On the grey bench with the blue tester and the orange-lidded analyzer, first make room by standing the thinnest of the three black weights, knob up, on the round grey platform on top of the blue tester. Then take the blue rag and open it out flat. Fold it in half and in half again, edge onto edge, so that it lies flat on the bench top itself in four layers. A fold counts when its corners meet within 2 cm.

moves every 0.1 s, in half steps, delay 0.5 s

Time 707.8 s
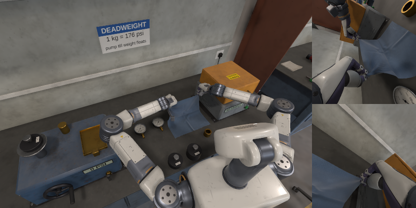C546 R577711478495597524471475593000t515548624i523555627m505544624r487547622l472549609e655663396 L517711450479586546418510443000t514451622i523448626m505455624r487453621l473451609e450653359

R471560560502502498500 L472558562494496499500
R478548551502502498500 L477548551496496499500
R482540541503502496500 L482538543496496499500
R483534538503502496500 L485536538496496499500
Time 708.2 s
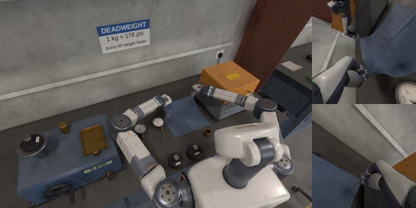C546 R571725492496597525473475593000t515548624i523555627m505543624r487547622l472549609e640669402 L511725463479589541420508440000t514451622i523448626m505455624r487453621l473451609e458660366

R484530532503502496500 L488530532
R489522524 L489524524498498500500
R494512513
L497502504
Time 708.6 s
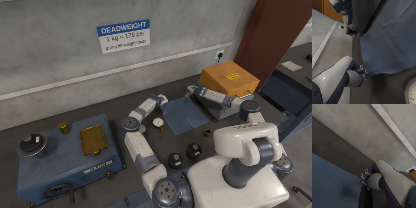C546 R566736503498597525473475593000t515548624i523555627m505543624r487547622l472549609e625676405 L506736474478590537422507437000t514451622i523448626m505455624r487453621l473451609e466671371

hold
hold
hold
hold
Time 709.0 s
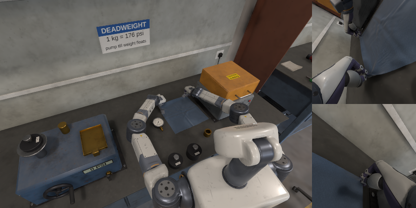C546 R563741508499596526473474593000t515548624i523555627m505543624r487547622l472549609e614680405 L504741479478591534423506436000t514451622i523448626m505455624r487453621l473451609e473677373

hold
Rt504530483i496479491m500497497r500503500l499503500 Lt505476486i496520491m500504497r500497501l499497500
Rt501505496i498493496m499512502r500510500l498511501 Lt502498497i498505496m499493499r500492500l499492501
Rt500481500i498509498m499523502r500519500l500518500 Lt501519502i499489500m499481501r500483501l499481500
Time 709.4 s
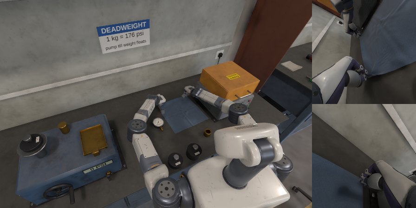C546 R563741508499596527473474593000t515548624i523555627m505543624r487547622l472549609e614680405 L504741479478591535423506436000t514451622i523448626m505455624r487453621l473451609e473677373

Rt500479501i498513498m499524502r499522501l500517500 Lt501525503i500484500m499478502r500481500
Rt500473501i497515498m500522502r500513500l501510499 Lt501531504i498482499m499481503l501490499
Rt499484500i499509499m500508500r500506499l501507499 Lt500519502i498489499m501490501r500492499l501493499
Rt499493500i499502500r501501499 Lt500505500i499496499
Rt500499501m500499500 Lt500498500i500501500m501498500r500498500l500496500
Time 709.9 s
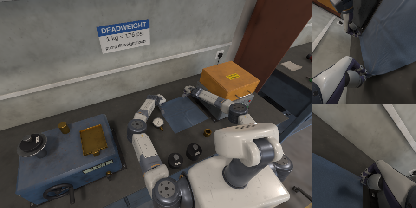C546 R563741508499596527473474593000t515549622i523558627m504550623r487556622l471558610e614680405 L504741479478591535423506436000t514450620i523446626m504451622r487446622l472443610e473677373

hold
hold
Rt500501500
hold
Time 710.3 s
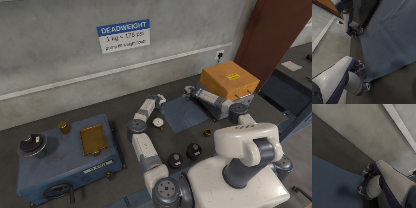C546 R563741508499596527473474593032t515523624i521571625m504570625r487569621l472571609e614680405 L504741479478591535423506436034t515479624i521429625m504431625r487431621l472430609e473677373

R499500504502500500500 L496500499
R496500509504500501500 L489498496
R491488515508500503500 L481486492498494498500
R489470516509500504500 L475470491495488495500
R493446507507498505500 L482446489492478490500e476448496
R500432490501498506500 L497430481486466485500
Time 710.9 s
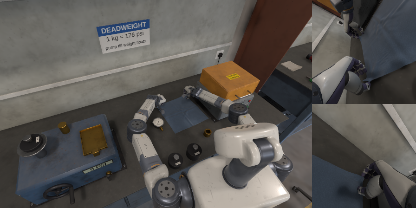C546 R563741508499596527473474593030t515524625i521569625m504569625r488570621l473572609e614680405 L504741479478591535423506436031t515476624i521431625m504430625r487430622l472428609e473677373

R514436468493498503500 L516436470486458485500
R522458447488496500500e577458500 L528460456490454486500
R526476438486496497500e581462492 L536478450495452485500
R526484434486496497500e572470493 L536484446495452485500
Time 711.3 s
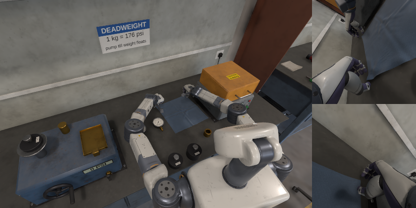C546 R561736511497595532474469591030t515524625i521569625m504569625r488570621l473572609e613679405 L500736477479593530428506430031t515476624i521431625m504430625r487430622l472428609e469673372

R527486432486496497500e572476487 L541486444495452485500
R529484432484496497500e566474484 L541484444495450485500
R531484430484498497500 L541484444497450485500
R529484432484498497500 L539484444495452485500
